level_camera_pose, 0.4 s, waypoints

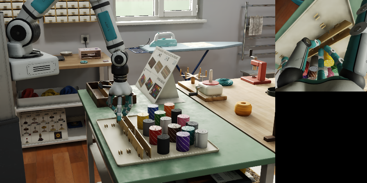R -79 515 1409, 0 100 0, 96 0 28, 16, tips 0 -16 147, 113 -37 129, 9 13 147, -10 12 147, -113 -37 129. Base. Camera 1396, 0 28 96, 100 1 0
R480629602500600500596500528016t500500500i500500500m500500500r500500500l500500500 B500500500

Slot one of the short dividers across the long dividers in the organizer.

R480629603500600500596500529011t500504498i499500500m498498498r503497499
